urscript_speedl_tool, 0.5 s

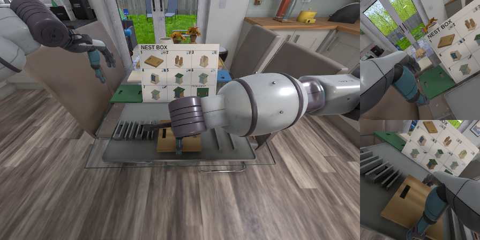R -6 431 335, 0 100 3, -1 -3 100, 119, tips 21 -29 143, 30 144 145, 6 144 146. L -331 265 567, 1 98 18, -6 18 -98, 90, tips 21 -2 153, 30 -113 155, 6 -113 155. Base. Head 0 46. Camera 470, 0 72 70, 100 0 0

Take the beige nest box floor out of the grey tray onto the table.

speedl(in_tool([0.001, 0.000, -0.032, 0.00, 0.00, 0.00]), a=5) # right
rq_move(0) # right
set_thumb([0.000, 0.000, 0.000]) # right
set_index([0.000, 0.000, 0.000]) # right
set_middle([0.000, 0.000, 0.000]) # right
speedl(in_tool([0.000, 0.000, 0.000, 0.00, 0.00, 0.00]), a=5) # left
rq_move(61) # left
set_thumb([0.000, 0.000, 0.000]) # left
set_index([0.000, 0.000, 0.000]) # left
set_middle([0.000, 0.000, 0.000]) # left
set_base([0.000, 0.000, 0.000])
set_head([0.00, 0.00])
